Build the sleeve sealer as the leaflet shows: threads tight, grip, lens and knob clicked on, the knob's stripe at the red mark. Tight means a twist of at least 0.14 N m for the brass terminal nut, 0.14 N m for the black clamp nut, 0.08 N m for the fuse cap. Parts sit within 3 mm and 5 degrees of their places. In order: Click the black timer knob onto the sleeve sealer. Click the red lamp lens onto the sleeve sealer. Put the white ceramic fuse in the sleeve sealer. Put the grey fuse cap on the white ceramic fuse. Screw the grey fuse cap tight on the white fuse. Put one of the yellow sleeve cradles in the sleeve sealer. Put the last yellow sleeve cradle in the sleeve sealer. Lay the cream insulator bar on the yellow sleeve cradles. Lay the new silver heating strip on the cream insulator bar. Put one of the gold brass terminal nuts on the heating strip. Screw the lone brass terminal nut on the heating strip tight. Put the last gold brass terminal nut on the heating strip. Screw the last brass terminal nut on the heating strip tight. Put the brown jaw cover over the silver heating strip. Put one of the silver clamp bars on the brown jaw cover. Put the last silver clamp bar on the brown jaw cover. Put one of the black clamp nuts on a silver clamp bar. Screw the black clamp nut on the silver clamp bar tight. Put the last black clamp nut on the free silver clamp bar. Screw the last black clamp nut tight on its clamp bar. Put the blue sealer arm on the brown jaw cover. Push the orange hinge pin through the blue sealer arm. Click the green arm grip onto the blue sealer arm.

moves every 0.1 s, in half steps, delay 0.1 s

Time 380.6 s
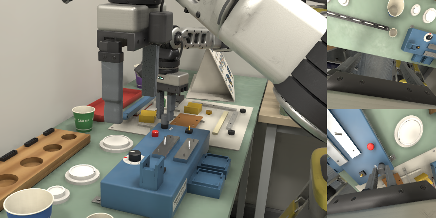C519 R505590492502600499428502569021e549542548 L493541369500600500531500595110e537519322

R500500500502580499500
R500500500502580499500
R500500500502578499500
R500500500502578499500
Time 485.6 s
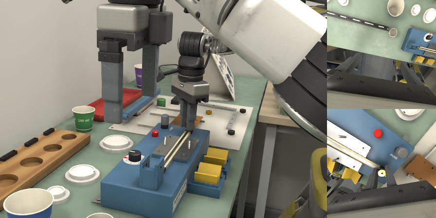C519 R520593484500600499454501589021e551544549 L493541369500600500531500595110e537519322

R501500502502500499508
hold
hold
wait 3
R502500499500484500500
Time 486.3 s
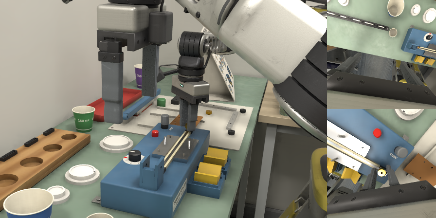C519 R520593484500600500454500589029e551544549 L493541369500600500531500595110e537519322

R503500496500444500500
R504500495500410500500
R504500495500396500500
R504500498499392498500
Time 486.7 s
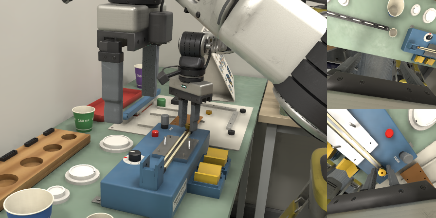C519 R521593483500600500426500567029e550543549 L493541369500600500531500595110e537519322

R504500500499392498500
R505500502500394500500
R507498501500394500500
R506500499500408500500e499484503
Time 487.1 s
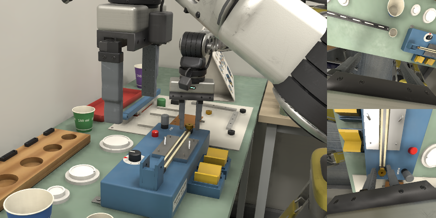C519 R522593483501600500400501495029e550541549 L493541369500600500531500595110e537519322

R503500501500448500500
R500500500
hold
hold
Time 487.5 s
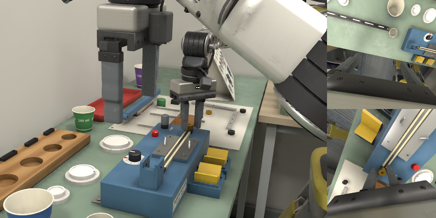C519 R522593483500600500411500454029e550538550 L493541369500600500531500595110e537518322

R500500500500502500490
hold
hold
hold
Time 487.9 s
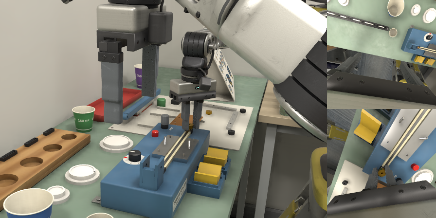C519 R522593483500600500411500455021e550539550 L493541369500600500531500595110e537518322

R501500502500500500497
hold
R501500502500504500500
R500500500500512500500
R500500500500520500500
R498500501500524500500
R498500501500524500500
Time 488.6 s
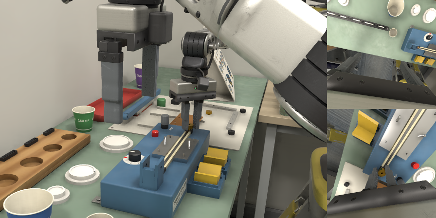C519 R522593483500600500408500462021e550539550 L493541369500600500531500595110e537518322

R498500501500524500500
R498500501500532500500
R498500501500550500500
R496500502500564500500
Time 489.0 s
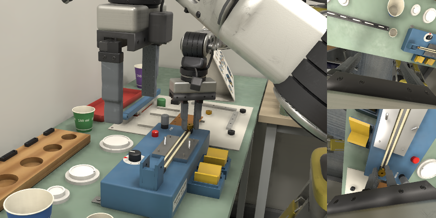C519 R522593483500600500402500481021e550540549 L493541369500600500531500595110e537518322

R496500502500570500500
R496500502500572500500
R496500502500572500500
R497500504500572500500
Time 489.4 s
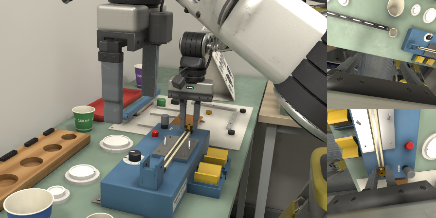C519 R521593483500600500404500529021e550541549 L493541369500600500531500595110e537518322

R497500504500570500500
R497500504500570500500
R497500504500572500500
R499500503500560500500
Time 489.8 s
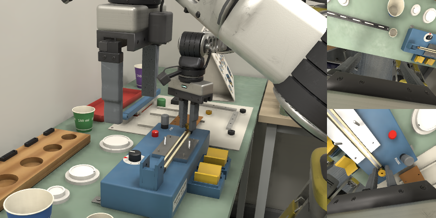C519 R520593483500600500432500573021e551543549 L493541369500600500531500595110e537518322

R499500503500534500500
hold
hold
R501500502500498500508
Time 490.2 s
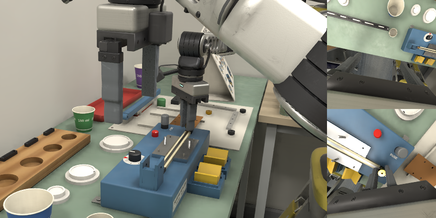C519 R520593484500600500455500589021e551544549 L493541369500600500531500595110e537518322

hold
hold
hold
R499500498500498500500
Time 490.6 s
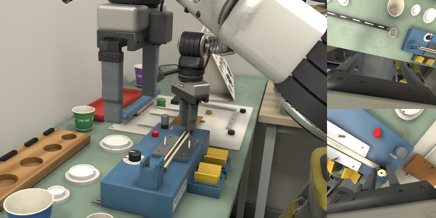C519 R520593484500600500454500589029e551544549 L493541369500600500531500595110e537518322

R501500497500466500500
R502500495500424500500
R504498495500398500500
R505498497500392500500
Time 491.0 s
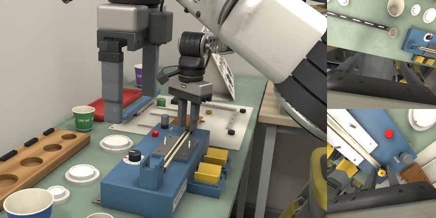C519 R521593483500600500420500559029e551543549 L493541369500600500531500595110e537518322

R506500499500394500500
R505500497500394500500
R506500499500392500500e498482501
R507500501500396500500
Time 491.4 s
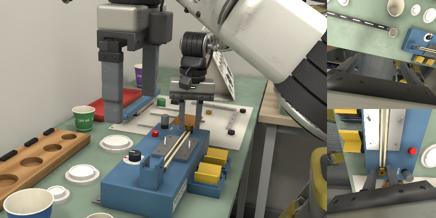C519 R522593483500600500401500485029e550540549 L493541369500600500531500595110e537518322

R505500502500430500500
R503500501500470500500
hold
hold
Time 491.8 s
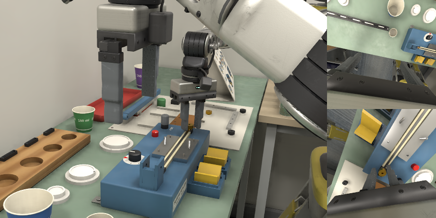C519 R523593483500600500411500454029e550539550 L493541369500600500531500595110e537518322

R500500500502500499490
hold
hold
hold
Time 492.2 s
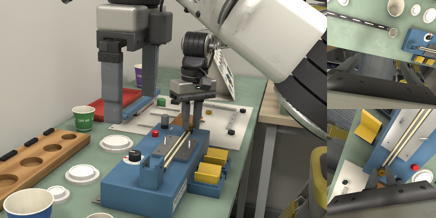C519 R522593483500600501411500454021e550539549 L493541369500600500531500595110e537518322

R502500499499502498497
R500500500499524498500
R499500498500552500500
R497500499500568500500
R497500499500570500500
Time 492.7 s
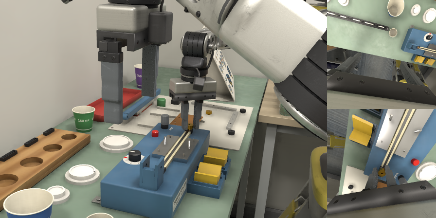C519 R522593483500600500403500477021e550539549 L493541369500600500531500595110e537518322

R498500501500556500500
R498500501500538500500
R501500502500528500500
R501500502500524500500
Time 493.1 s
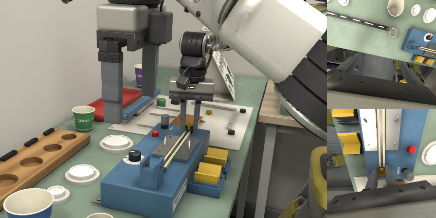C519 R521593483500600500401500513021e550541549 L493541369500600500531500595110e537518322

R501500502500524500500
R501500502500524500500
R501500502500524500500
R501500502500524500500
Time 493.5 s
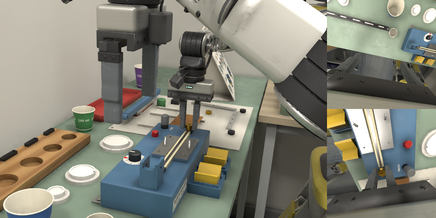C519 R521593483500600500405500531021e550541549 L493541369500600500531500595110e537518322

R501500502500522500500
R501500502502522499500
R501500502502524499500
R501500502500526500500
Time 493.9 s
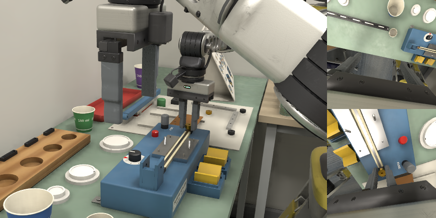C519 R521593483500600500412500548021e550542549 L493541369500600500531500595110e537518322

R499500503499540498500
R497500504499558498500
R497500504500568500500
R497500504500568500500
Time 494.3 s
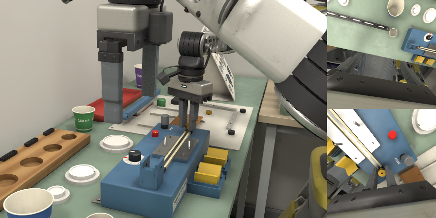C519 R520593483500600499437501577021e551543549 L493541369500600500531500595110e537518322

R499500503500548500500
hold
hold
hold
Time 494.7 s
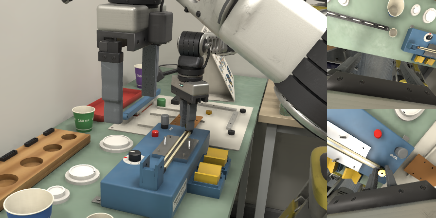C519 R520593484500600499455501589021e551544549 L493541369500600500531500595110e537518322

R500500500500500500508
hold
hold
R500500500
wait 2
R502500499500484500500e496490500
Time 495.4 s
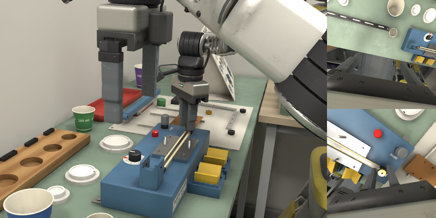C519 R520593484500600499455501589029e551544549 L493541369500600500531500595110e537518322

R504500498500444500500
R503498496500408500500
R503498496500394500500
R505500497500394500500
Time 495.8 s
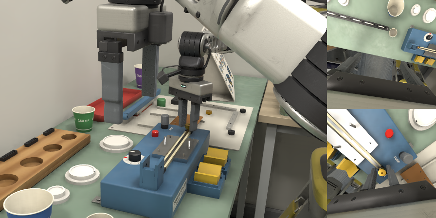C519 R520593483500600499426501567029e551542549 L493541369500600500531500595110e537518322

R506500499500394500500
R507500501500394500500
R505500502500392500500
R505500502500408500500
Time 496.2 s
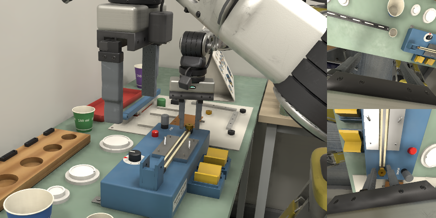C519 R522592483500600500400500495029e550540549 L493541369500600500531500595110e537518322

R503500501500450500500
hold
hold
R500500500500500500490
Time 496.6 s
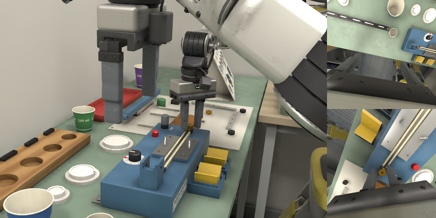C519 R522593483500600500411500455029e550539550 L493541369500600500531500595110e537518322

hold
R500500500
hold
R500500500500502500497
R500500500500524500500
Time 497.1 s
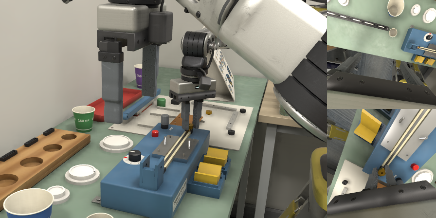C519 R522593483500600500411500455021e550539550 L493541369500600500531500595110e537518322

R497500499500552500500
R497500499500568500500
R497500499500570500500
R496500500500570500500
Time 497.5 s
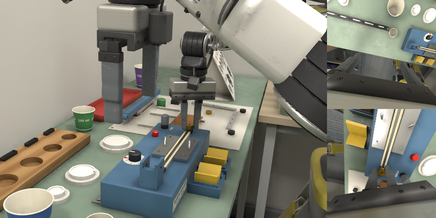C519 R522593483500600500400500491021e550540549 L493541369500600500531500595110e537518322

R496500500500572500500
R496500500500572500500
R496500500500570500500e500500500
R496500502500570500500
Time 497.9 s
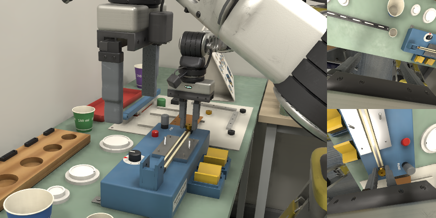C519 R521593483500600500412500547021e550542549 L493541369500600500531500595110e537518322

R496500502500572500500
R496500502500572500500
R497500504500568500500
R499500503500548500500
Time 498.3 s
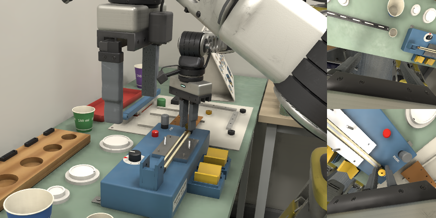C519 R520593484500600500442500581021e551543549 L493541369500600500531500595110e537518322

hold
R500500500
hold
R500500500500500500508
hold
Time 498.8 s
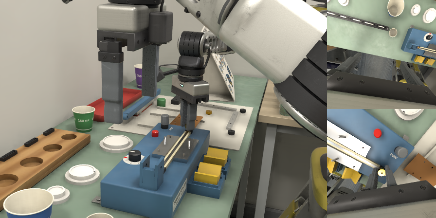C519 R520593484500600500455500589021e551543549 L493541369500600500531500595110e537518322

hold
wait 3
R500500500500496500500
R501500497500464500500
R503500496500424500500
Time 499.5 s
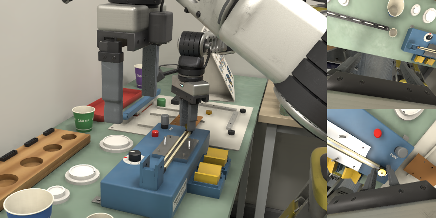C519 R520593484500600500454500589029e551543549 L493541369500600500531500595110e537518322

R503500496500400500500
R504498498500394500500
R505498497500392500500
R506500499500392500500
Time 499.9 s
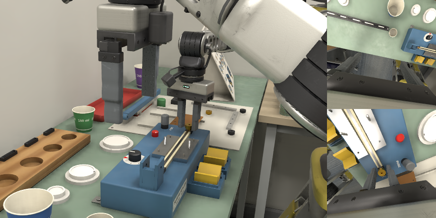C519 R521592483500600500406500534029e550541549 L493541369500600500531500595110e537518322

R506502499500394500500
R505500502500396500500
R505500502499428498500
R503500501499470498500
